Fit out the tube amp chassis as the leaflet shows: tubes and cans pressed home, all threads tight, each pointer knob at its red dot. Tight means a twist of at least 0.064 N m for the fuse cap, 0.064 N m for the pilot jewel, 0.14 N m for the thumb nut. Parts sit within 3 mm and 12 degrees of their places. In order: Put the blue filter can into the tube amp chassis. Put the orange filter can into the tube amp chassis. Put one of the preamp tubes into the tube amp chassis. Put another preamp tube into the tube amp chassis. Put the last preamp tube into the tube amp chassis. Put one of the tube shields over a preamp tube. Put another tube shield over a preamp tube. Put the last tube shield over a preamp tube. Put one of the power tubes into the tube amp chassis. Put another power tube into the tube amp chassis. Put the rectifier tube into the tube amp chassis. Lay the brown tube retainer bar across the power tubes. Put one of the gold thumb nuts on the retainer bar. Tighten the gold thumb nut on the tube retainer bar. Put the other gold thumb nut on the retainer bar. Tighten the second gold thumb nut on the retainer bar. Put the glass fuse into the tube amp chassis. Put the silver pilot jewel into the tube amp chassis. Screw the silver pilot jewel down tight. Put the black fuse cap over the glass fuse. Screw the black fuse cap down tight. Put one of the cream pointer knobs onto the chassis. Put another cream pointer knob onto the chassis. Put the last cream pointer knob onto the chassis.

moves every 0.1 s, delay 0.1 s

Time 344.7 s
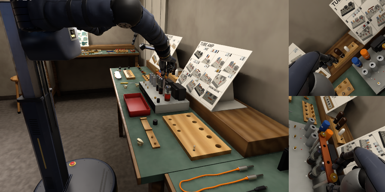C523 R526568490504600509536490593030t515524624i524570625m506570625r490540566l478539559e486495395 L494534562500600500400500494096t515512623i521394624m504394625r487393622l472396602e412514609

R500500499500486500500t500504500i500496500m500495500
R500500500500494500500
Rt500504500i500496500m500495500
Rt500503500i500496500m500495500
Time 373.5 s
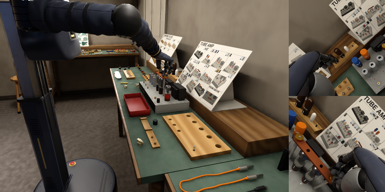C523 R526567489510599506585489551000t512540622i523554624m503555624r490541557l478541552e486501396 L494534562500600500400500494096t515512623i521394624m504394625r487393622l472396602e411514609

R500504500500520501500m501488493
R499504500500519501500
R499504500499513501500t506516493i498495497m501492495r500500501l500499501
Rt505499499i500506500m501503498r500500504l501498505
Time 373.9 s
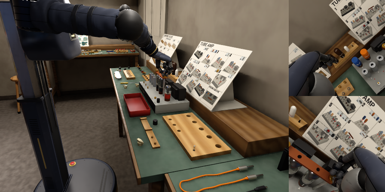C523 R526567490511599503596489526000t510540622i523553624m504556625r490542557l478542551e487504402 L494534562500600500400500494096t515512623i521394624m504394625r487393622l472396602e411514609

R500504499t505486502i501513501m501511500r500498508
Rt506482503i502515502m501513501l501498507
Rt505480504i500514502m501511502r500500504l500499504
R498504501500500501500t505480504i499506501m501504501r500500502l500500503
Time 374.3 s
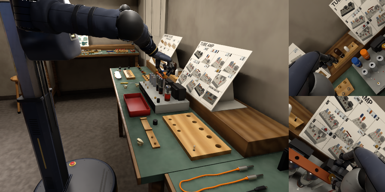C523 R526567489511599502597489523017t513535621i525567625m505568625r490540564l479539558e487504403 L494534562500600500400500494096t515512623i521394624m504394625r487393622l472396602e411514609

Rt503485502r500500502
Rt500499500i500499500
Rt498505500i500499500
hold
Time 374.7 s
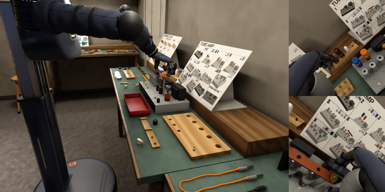C523 R526568489510599502597489523037t517518625i524570626m506570625r490540566l479539559e487505403 L494534562500600500400500494096t515512623i521394624m504394625r487393622l472396602e411514609

Rt499504500
hold
R500500500500498500500
R500501500500480500500e498491486
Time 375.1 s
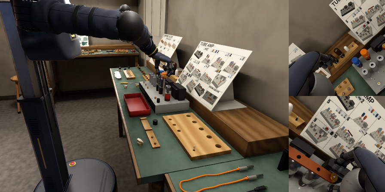C523 R526568489510599502597490524031t515523625i524570626m506570625r490540566l479539559e487505403 L494534562500600500400500494096t515512623i521394624m504394625r487393622l472396602e411514609

R500502499500461500500
R500501498500458500500
R500500498501464500500e497481485
R500499499501468501500
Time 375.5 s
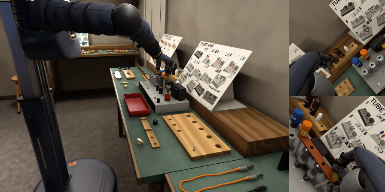C523 R525569489508600506574490567031t515524625i524570626m506570625r490540566l479539559e486501395 L494534561500600500400500494096t515512623i521394624m504394625r487393622l472396602e411513609

R500499500500471501500e500473502
R500499501500475500500
R502499500501479499500
R502500499501480500500e498528493
